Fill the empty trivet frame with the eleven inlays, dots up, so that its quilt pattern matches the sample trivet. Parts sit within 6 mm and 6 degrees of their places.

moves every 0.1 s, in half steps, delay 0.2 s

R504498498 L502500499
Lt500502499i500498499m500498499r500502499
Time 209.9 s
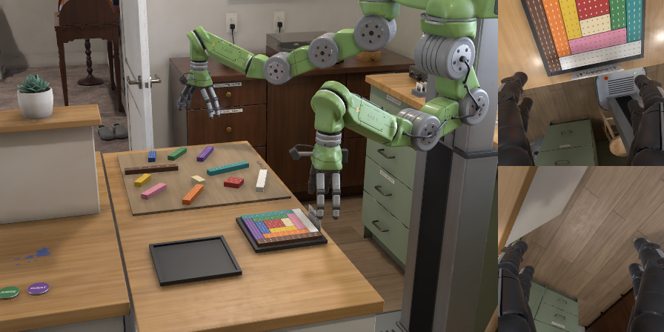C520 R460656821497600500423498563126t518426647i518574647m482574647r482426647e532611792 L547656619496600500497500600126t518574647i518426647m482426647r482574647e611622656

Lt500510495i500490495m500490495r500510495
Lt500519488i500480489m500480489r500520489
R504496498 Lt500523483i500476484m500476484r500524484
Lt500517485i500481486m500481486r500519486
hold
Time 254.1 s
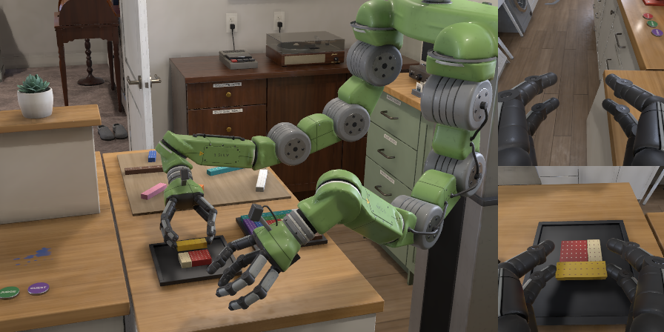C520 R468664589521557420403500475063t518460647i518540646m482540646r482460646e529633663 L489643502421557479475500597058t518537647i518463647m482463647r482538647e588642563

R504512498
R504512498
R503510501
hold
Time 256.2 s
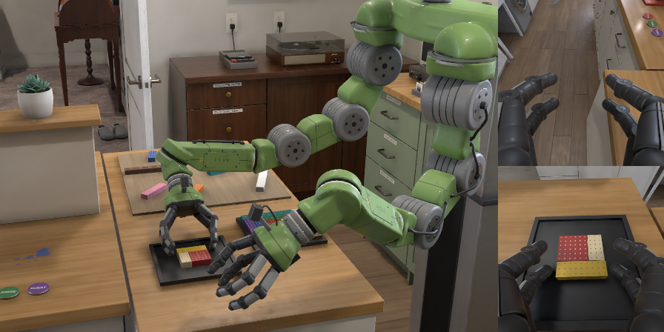C520 R468668588521556420403500475081t518451647i518548646m482548647r482452647e529634662 L489643502421557479475500597058t518537647i518463647m482463647r482538647e588642563

R500460509500502500500
R493442538501512502500
R485442571500522500500
R477456607500532500500
R472476628500538500500
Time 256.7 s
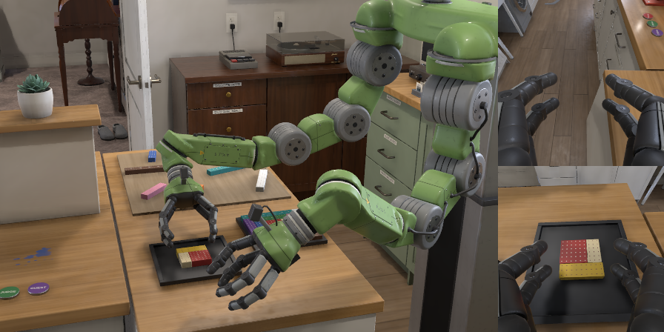C520 R468662591518556419402500478081t518451647i518548646m482548647r482452647e530634664 L489643502421557479475500597058t518537647i518463647m482463647r482538647e588642563

R468492637500542500500
R468498637499542498500e535530554 Le497498499
R468500637499542498500
R468502637500542500500
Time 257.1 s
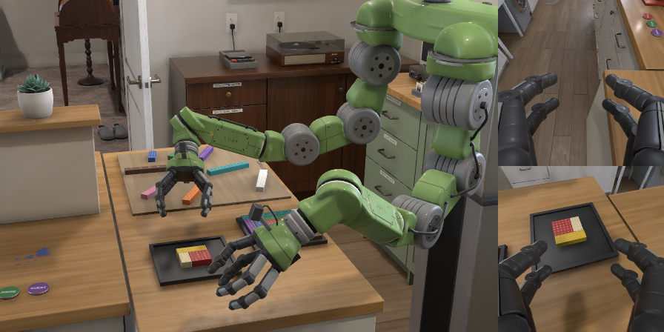C520 R461656614497557418400499504081t518451647i518548646m482548647r482452647e538638675 L489643502421557479475500597058t518537647i518463647m482463647r482538647e588642563

R467500635500542500500
R468500637500542500500
R468500637502544499500
R467500635502544499500
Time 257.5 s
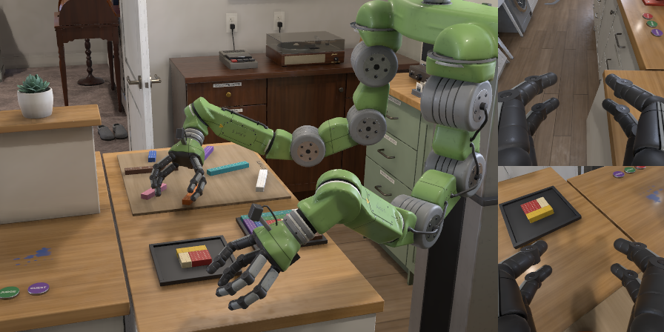C520 R454656642473556422406500533081t518451647i518548646m482548647r482452647e545642685 L489643502421557479475500597058t518537647i518463647m482463647r482538647e588642563

R467500635501544502500
R469500634501542502500
R469500634502544499500
R467498635502544499500
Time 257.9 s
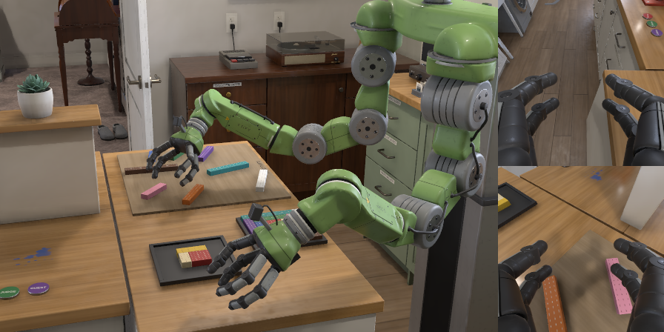C520 R446656670451556433420501559081t518451647i518548646m482548647r482452647e548643692 L489643502421557479475500597058t518537647i518463647m482463647r482538647e588642563

R466500633502544499500
R466500633501544502500
R468498632501544502500
R469500634503544501500
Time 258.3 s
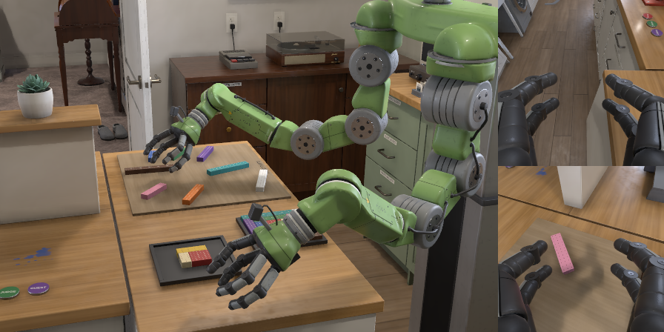C520 R438656697434557451440501580081t518451647i518548646m482548647r482452647e547642698 L489643502421557479475500597058t518537647i518463647m482463647r482538647e588642563

R467500635502544499500
R468502632502544499500
R470506624503542501500
R474514606503536501500
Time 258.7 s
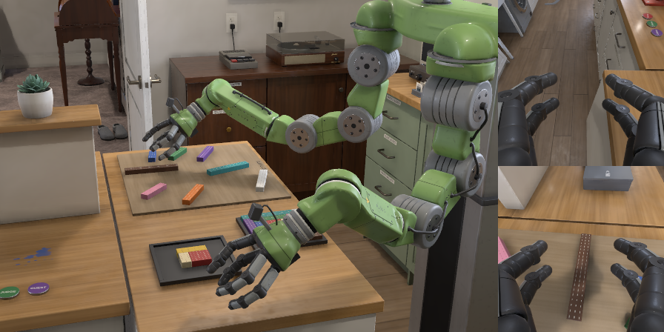C520 R431656725423557472466501594081t518451647i518548646m482548647r482452647e544639705 L489643502421557479475500597058t518537647i518463647m482463647r482538647e588642563

R483520575503526501500
R490522541503516501500
R498516517
R500504504500504500500
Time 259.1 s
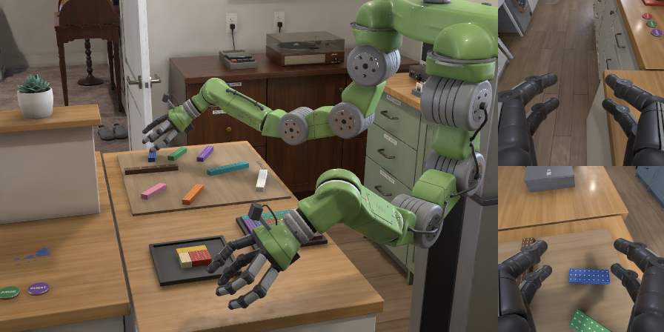C520 R425659747419557491489501599081t518451647i518548646m482548647r482452647e540636711 L489643503421557479475500597058t518537647i518463647m482463647r482538647e588642563

R503498501500502500500
R502498499
R504500498e501492497 Le502490504
R504508495
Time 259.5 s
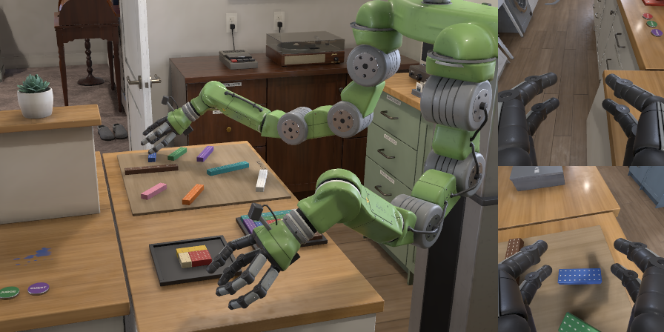C520 R425661750418557494493501600081t518451647i518548646m482548647r482452647e540636711 L489643503421557479475500597058t518537647i518463647m482463647r482538647e588642563

R503516494
R503528494503500501500
R501524497
R502522499
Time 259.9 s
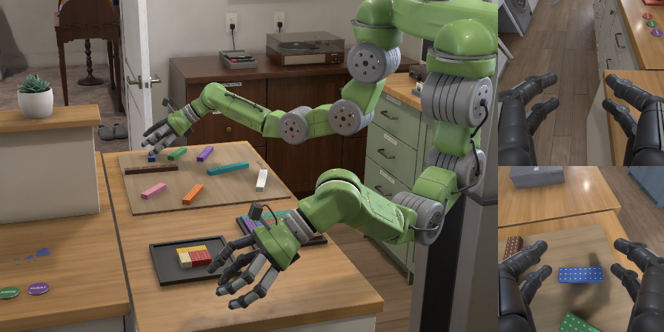C520 R425663749418558494493500600081t518451647i518548646m482548647r482452647e540636711 L489643503421558479475500597058t518537647i518463647m482463647r482538647e588641564

R502514499
R502506499
hold
hold
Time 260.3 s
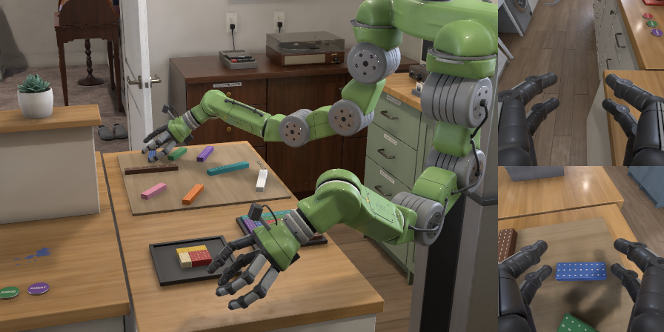C520 R425668749418557495493499600081t518451647i518548646m482548647r482452647e541638710 L489643503421558479475500597058t518537647i518463647m482463647r482538647e588641564

Rt500504500i500497500m500498500r500503500
Rt500506500i500495500m500496500r500505500
Ri500495500m500496500
Rt500503500i500495500m500495500r500505500
Rt500504500i500495500m500495500r500505500
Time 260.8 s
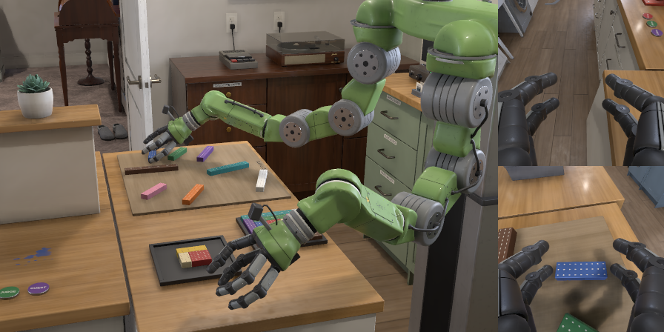C520 R425668749418557495493499600076t518455647i518546646m482547647r482454647e541638710 L489643503421557479475500597058t518537647i518463647m482463647r482538647e588641564

Rt500501500i500499500m500499500r500501500
Rt500506499i500491499m500492499r500508499
Rt500512499i500483498m500483498r500517498
Rt500515498i500478496m500478496r500522496
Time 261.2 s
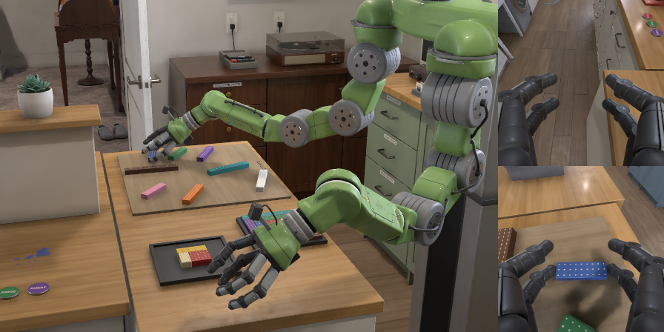C520 R425668749418557495493499600066t518459647i518541646m482542647r482458647e541638710 L489643503421557479475500597058t518537647i518463647m482463647r482538647e588641564

R504494498t500496501i500506501m500499500r500500501
R504490498i500513502r500499500
R502484499t500490501
R502480499r500501500
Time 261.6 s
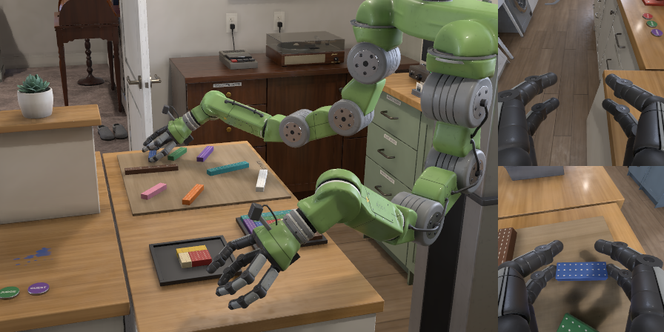C520 R425668749418557495493499600039t518470645i518525644m482540646r482460646e541638710 L489643503421557479475500597058t518537647i518463647m482463647r482538647e588641564

Rr500502500
hold
R503498501r500503500
Rm500498500
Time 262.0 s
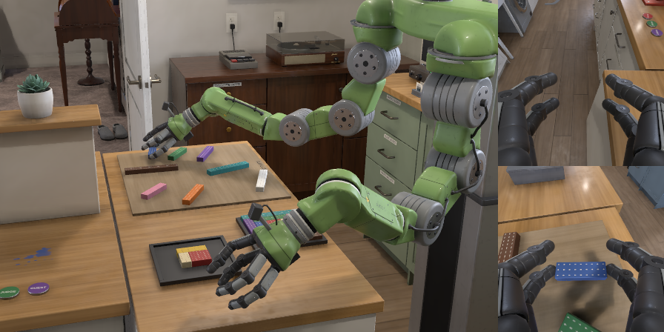C520 R425665749418557495493499600063t518460647i518539647m482541647r482458647e541637710 L489643503421557479475500597058t518537647i518463647m482463647r482538647e588641564

Rr500503500
Rr500504500
R503498496
Rm500497500
R503496496
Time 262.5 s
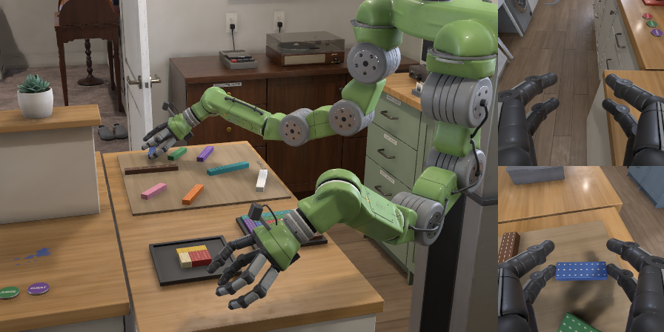C520 R425665749418557495493499600063t518460647i518539647m482541647r482459647e541637710 L489643503421557479475500597058t518537647i518463647m482463647r482538647e588641564

hold
Rm500496500r500504499
hold
R502488499
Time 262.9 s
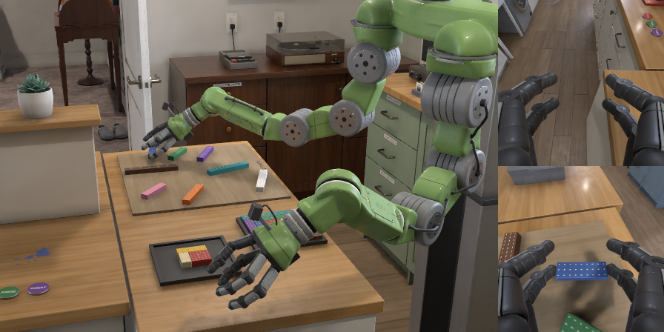C520 R425665748418557495493499600063t518460647i518539647m482541647r482459647e541637710 L489643503421557479475500597058t518537647i518463647m482463647r482538647e588641564

R502472499
R504458478m500495500r500504500
R505456441500498500500
R508466403
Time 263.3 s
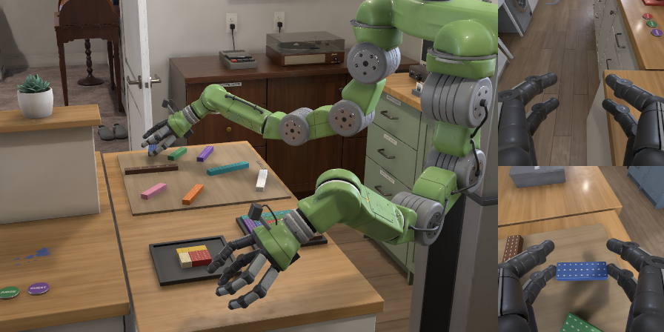C520 R425662748418557495493499600063t518460647i518539647m482541647r482460646e541636710 L489643503421557479475500597058t518537647i518463647m482463647r482538647e588641564

R510478382500496500500
R512490367500494500500m500495499
R512496365498494501500r500505500
R515498366498494501500
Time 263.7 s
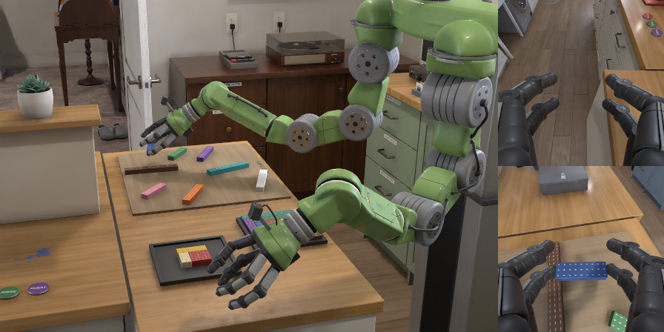C520 R426656728418557494491499600063t518460647i518540647m482541647r482459646e544639702 L489643502421557479475500597058t518537647i518463647m482463647r482538647e588641564

R521500367
R523500368499494498500m500495500
R527500366499494498500r500506500
R528498368500494500500
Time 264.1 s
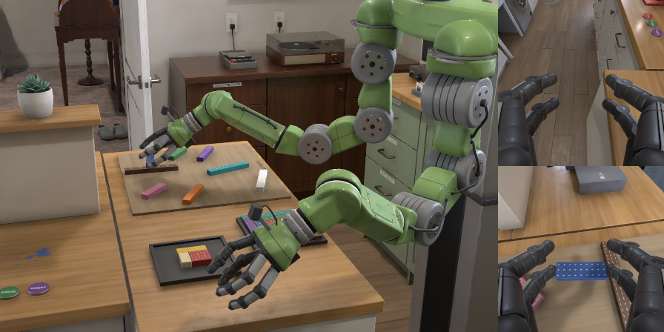C520 R430656701418557491489499599063t518460647i518540647m482540646r482459647e552643690 L489643502421558479475500597058t518537647i518463647m482463647r482538647e588641564

R530498369e531514464
R533498370498496501500e527512465
R538498370498494501500m500494500e526510468
R542498374e525504471
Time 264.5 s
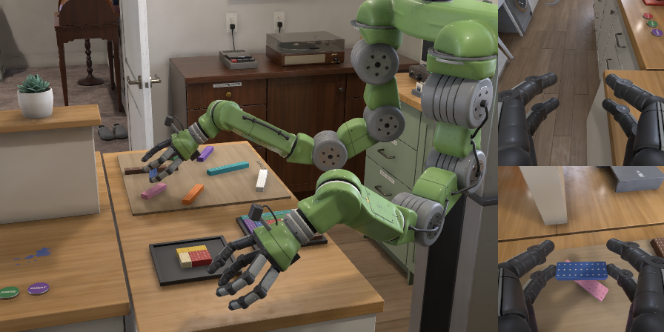C520 R435656673419557489486499599063t518460647i518540647m482541647r482460647e558645682 L489643502421558479475500597058t518537647i518463647m482463647r482538647e588641564

R547500374499494498500e524504472
R551498374m500494499e519502476
R553498377500496500500r500506499e517502477
R557498380498496501500e516502478
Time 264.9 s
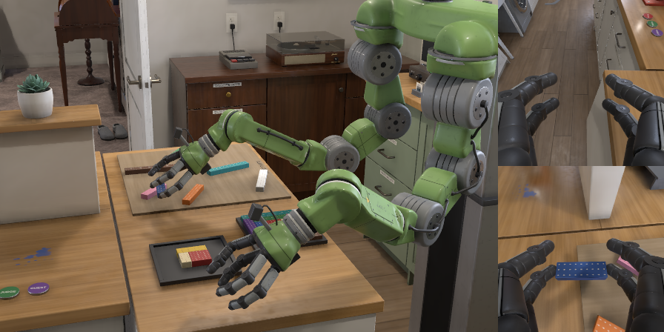C520 R444656647419557486483500598063t518460647i518540647m482540647r482460647e564647676 L489643502421557479475500597058t518537647i518463647m482463647r482538647e588641563

R560500382498494501500m500494499e513500477
R565500382499494498500e510498477
R568498385499494498500m500493500e508496473
R572500388r500507500e507498471
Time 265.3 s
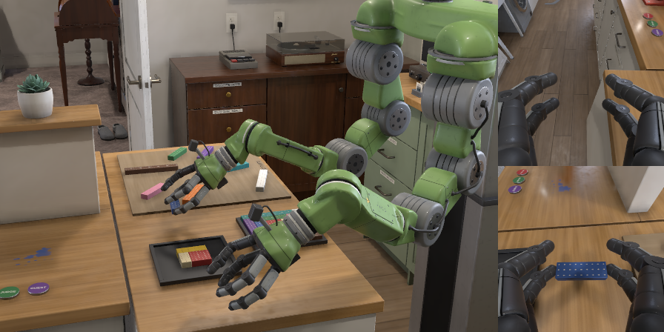C520 R456656622419557484480500598063t518460647i518540647m482540646r482460646e568647671 L489643502421557479475500597058t518537647i518463647m482463647r482538647e588641563

R575500388500496500500e508498469
R572506397500494500500e508498469
R566516411e508500473
R551528435499496498500r500507499e509502482
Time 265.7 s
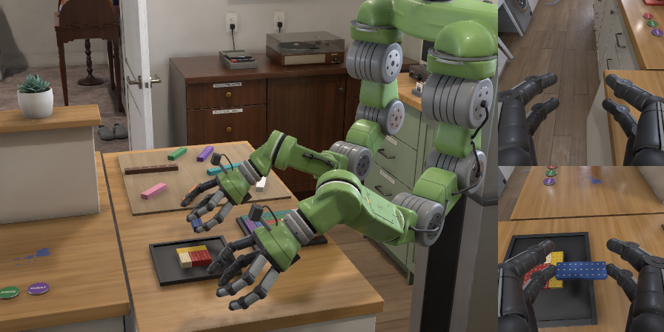C520 R471656599420557482477499597063t518460647i518540647m482540647r482460647e570647665 L489643502421558479475500597058t518537647i518463647m482463647r482538647e588641564

R532532463e506508490 Le499498498
R513524486
R505512497m500493499
R501502502498498501500
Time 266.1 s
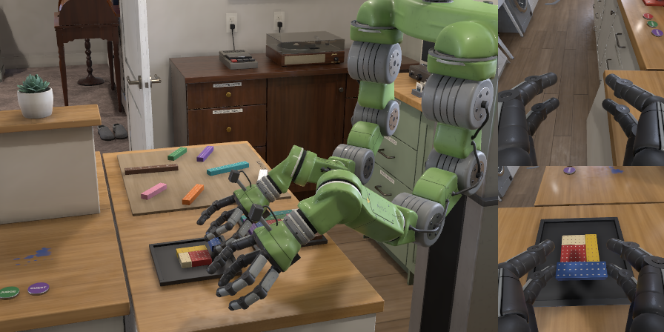C520 R480662587421557480476500597063t518460647i518540647m482540647r482460647e571647660 L489643502421557479475500597058t518537647i518463647m482463647r482538647e588641563

hold
R502498504
hold
Rm500492499
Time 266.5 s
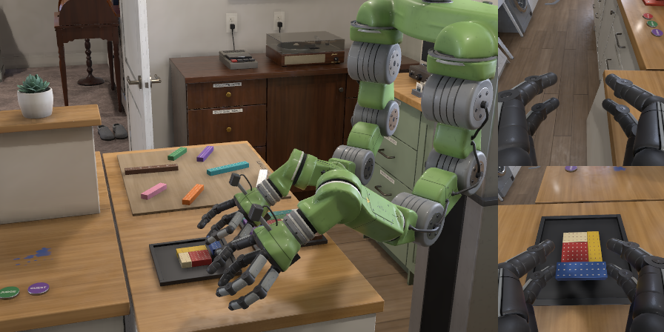C520 R480663586421557479475500597063t518460647i518540647m482540647r482460647e572648661 L489643502421557479475500597058t518537647i518463647m482463647r482538647e588641564

hold
R500500504
Rr500508499
hold
R502498504
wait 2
R501504502
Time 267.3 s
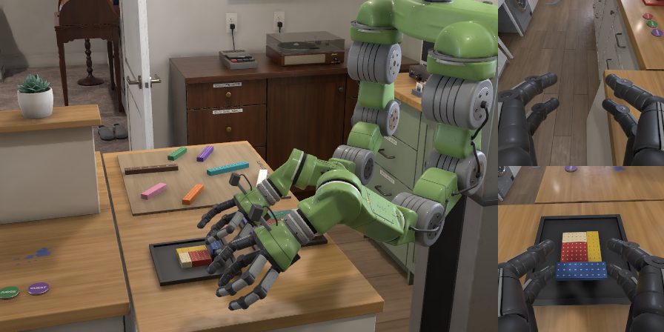C520 R480663587421557479475500597063t518460647i518540647m482540646r482460646e572648661 L489643502421557479475500597058t518537647i518463647m482463647r482538647e588641564

R501510502502500499500
R501514502m500493500
R500512500
R498512501r500508500
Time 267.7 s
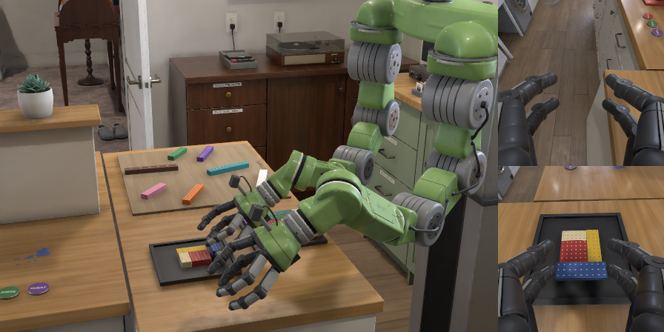C520 R480664587421558480475499597063t518460647i518540647m482540646r482460646e572648661 L489643502421557479475500597058t518537647i518463647m482463647r482538647e588641564

R498512501r500508500
R499512503m500492499
R499510503
R499506503
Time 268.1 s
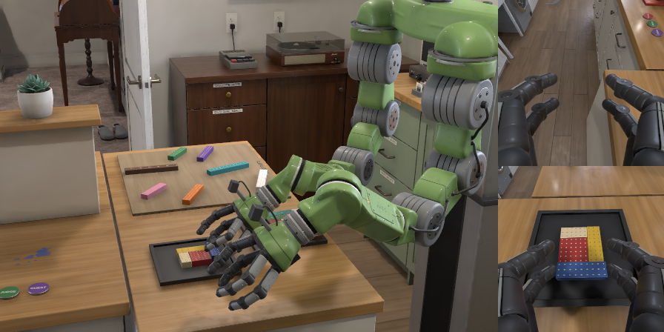C520 R479667586421558480475499597063t518460647i518540647m482541647r482460647e572649661 L489643502421557479475500597058t518537647i518463647m482463647r482538647e588641564

Rt500497500i500503500m500495499r500505499
Rt500492500i500509500m500501500r500499500
Rt500492500m500503500r500497500
Rm500504500r500496500
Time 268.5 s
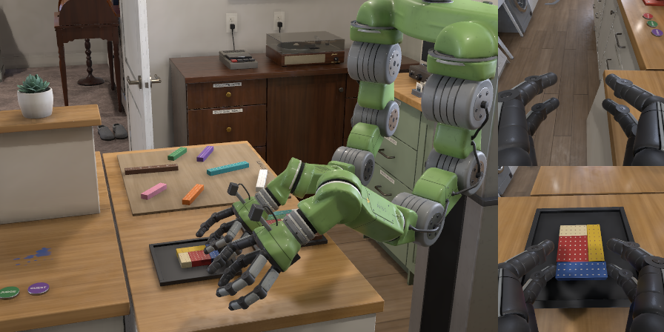C520 R479668586421558480475499597066t518459647i518541647m482541646r482460647e572649661 L489643502421557479475500597058t518537647i518463647m482463647r482538647e588641564

Rm500505500r500495500
Rt500499500m500505500r500494500
Rm500504500
Rm500503500
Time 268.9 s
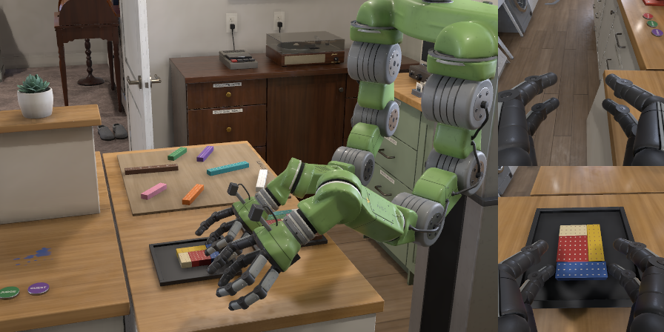C520 R479668586421558480475499597080t518452647i518548647m482545647r482455647e572649661 L489643502421557479475500597058t518537647i518463647m482463647r482538647e588641564

hold
hold
R501480502
R499460507t500499500i500501500m500501500r500499500
R483442527500504500500
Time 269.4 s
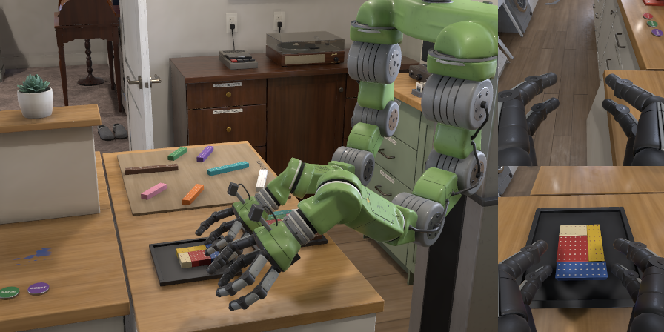C520 R479668586421558480475499597081t518451647i518548647m482548647r482452647e572649661 L489643502421557479475500597058t518537647i518463647m482463647r482538647e588641564

R462440556500510500500t500498500i500503500m500502500r500497500
R444454586498514501500t500496500i500504500m500504500r500496500
R432478608500516500500t500498500i500503500m500502500r500498500
R432494619500516500500t500495500i500505500m500506500r500495500
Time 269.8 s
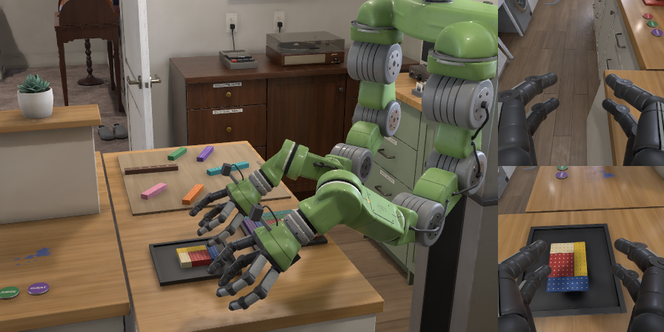C520 R474657594420558483479500598084t518450647i518550647m482550647r482450647e570647661 L489643502421557479475500597058t518537647i518463647m482463647r482538647e588641564

R434496623500518500500t500499500i500502500m500502500r500498500
R439500625500516500500t500494500i500506500m500506500r500493500
R443498627501516502500t500499500i500502500m500501500r500498500
R448498629501516502500t500495500i500505500m500505500r500495500
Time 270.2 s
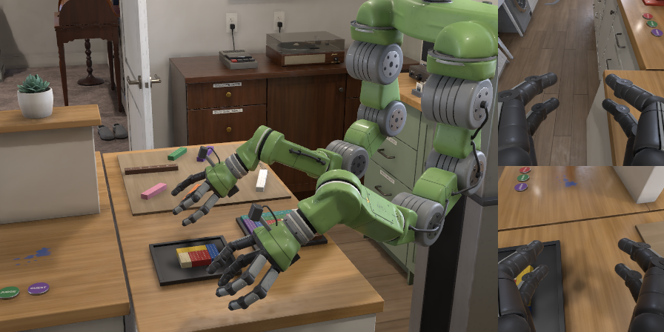C520 R459656618419558492490500599092t518446647i518554647m482554647r482446647e568647666 L489643502421557479475500597058t518537647i518463647m482463647r482538647e588641564

R453498631501514502500
R457500633500514500500
R462500633500514500500
R467498635501514502500
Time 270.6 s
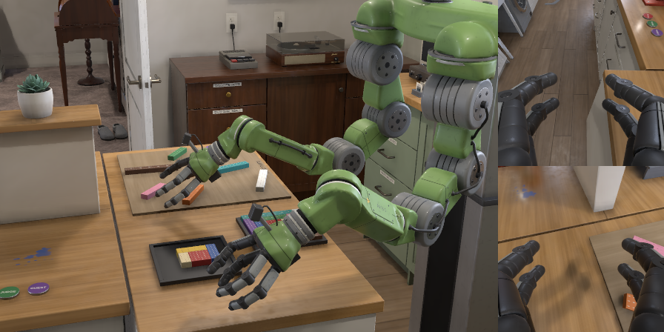C520 R448656644418558499499500600102t518441647i518559647m482559647r482441647e566647672 L489643502421557479475500597058t518537647i518463647m482463647r482538647e588641563

R472498637501514502500
R477500636501514502500
R482498638500514500500
R488500637500514500500
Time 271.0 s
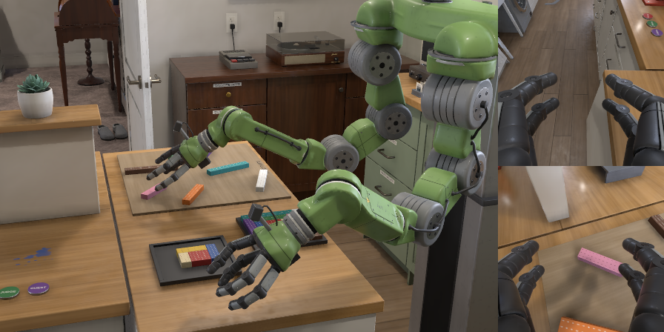C520 R441656672418558507509500600102t518441647i518559647m482559647r482441647e564647677 L489643502421557479475500597058t518537647i518463647m482463647r482538647e588641563

R492498640501514502500
R497500640501516502500
R501500640502516499500
R506498637502516499500
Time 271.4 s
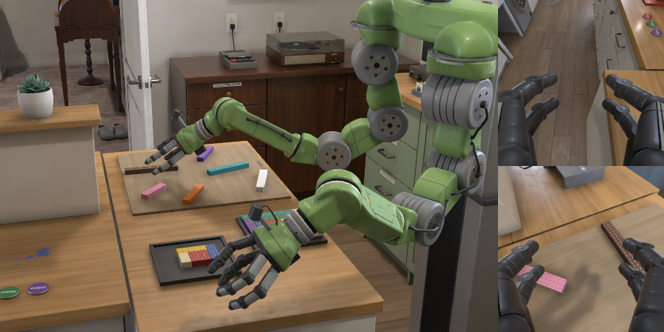C520 R438656700419557514518500598103t518441647i518559647m482559647r482441647e562646683 L489643502421557479475500597058t518537647i518463647m482463647r482538647e588641563

R512498638500516500500
R518498637501518502500
R522500636501518502500
R524506623500516500500
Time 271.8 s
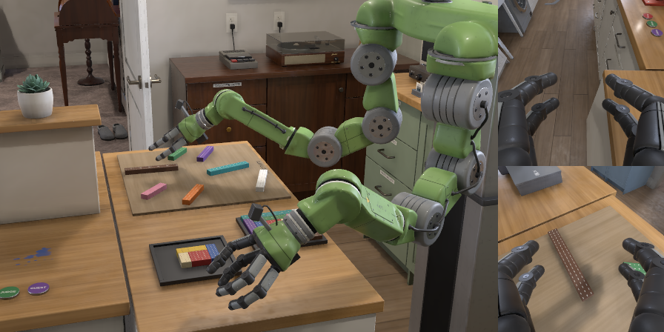C520 R439656728421558523528501596103t518441647i518559647m482559647r482441647e558645690 L489643502421557479475500597058t518537647i518463647m482463647r482538647e588641564

R524510605500514500500
R519518571502512499500
R512524541
R506516515
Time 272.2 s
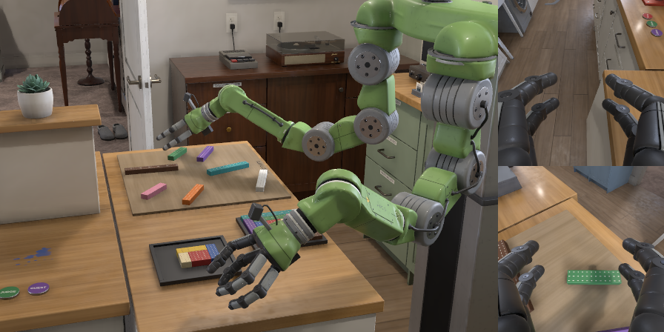C520 R444658753424558530538501593103t518441647i518559647m482559647r482441647e556643697 L489643503421557479475500597058t518537647i518463647m482463647r482538647e588641563

R505506504
hold
hold
hold
hold
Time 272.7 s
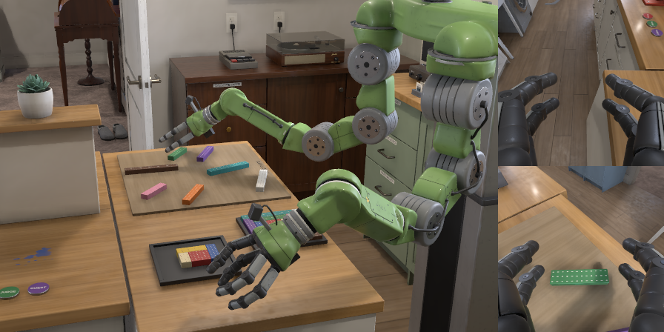C520 R445661756425558533540500592103t518441647i518559647m482559647r482441647e556644698 L489643502421557479475500597058t518537647i518463647m482463647r482538647e588641564

R501498497
R502498495
hold
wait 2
R503508501
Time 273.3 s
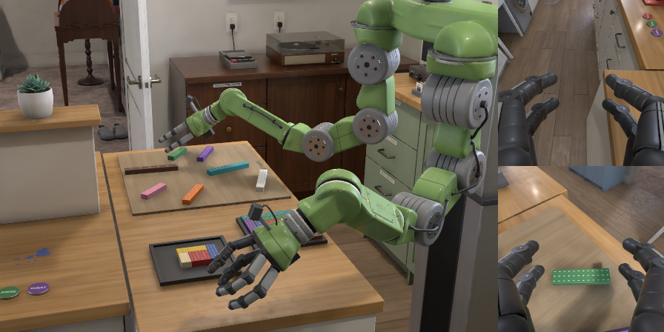C520 R444661755425558533540500592103t518441647i518559647m482559647r482441647e556644698 L489643502421557479475500597058t518537647i518463647m482463647r482538647e588641564

R504518498
R504526498
R504526498
R503522501
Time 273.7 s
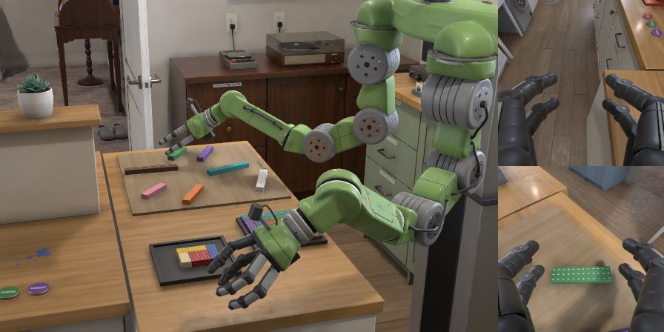C520 R445663755425558533540500592103t518441647i518559647m482559647r482441647e557645698 L489643502421557479475500597058t518537647i518463647m482463647r482538647e588641564

R503518501
R501508502
R502502499
hold
